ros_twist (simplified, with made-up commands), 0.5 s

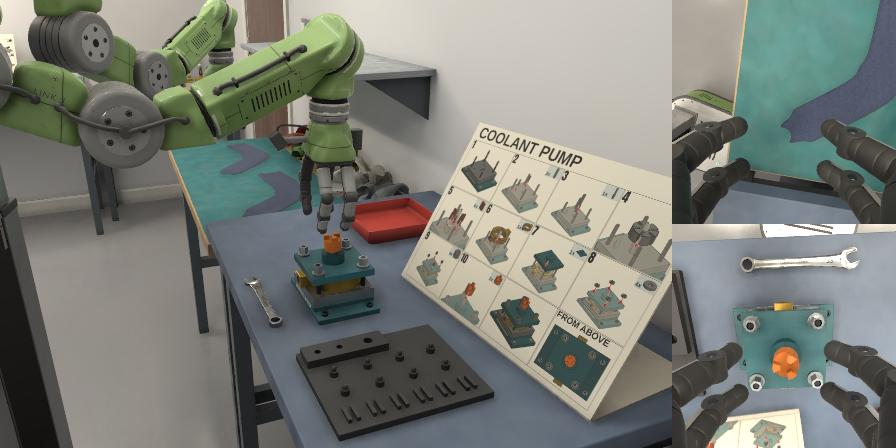R 470 -59 152, -5 0 -100, -19 98 1, 61, tips 19 -39 147, 18 38 146, -18 37 147, -18 -38 146. L 296 561 170, 0 0 -100, 92 39 0, 55, tips 19 35 146, 18 -36 146, -18 -35 147, -18 35 146. Base. Camera 369 -899 481, 13 92 -38, 99 -14 -1

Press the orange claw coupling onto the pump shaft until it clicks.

right_twist: {linear: {x: -0.149, y: -0.053, z: 0.068}, angular: {x: 0.01, y: -0.10, z: -0.29}}
right_gripper: {position: 0.061}
right_thumb: {thumb_x: 0.000, thumb_y: 0.000, thumb_z: 0.000}
right_index: {index_x: 0.000, index_y: 0.000, index_z: 0.000}
right_middle: {middle_x: 0.000, middle_y: 0.000, middle_z: 0.000}
right_ring: {ring_x: 0.000, ring_y: 0.000, ring_z: 0.000}
left_twist: {linear: {x: -0.001, y: 0.000, z: 0.000}, angular: {x: 0.00, y: 0.00, z: 0.00}}
left_gripper: {position: 0.055}
left_thumb: {thumb_x: 0.000, thumb_y: 0.000, thumb_z: 0.000}
left_index: {index_x: 0.000, index_y: 0.000, index_z: 0.000}
left_middle: {middle_x: 0.000, middle_y: 0.000, middle_z: 0.000}
left_ring: {ring_x: 0.000, ring_y: 0.000, ring_z: 0.000}
cmd_vel: {linear: {x: 0.000, y: 0.000}, angular: {z: 0.000}}
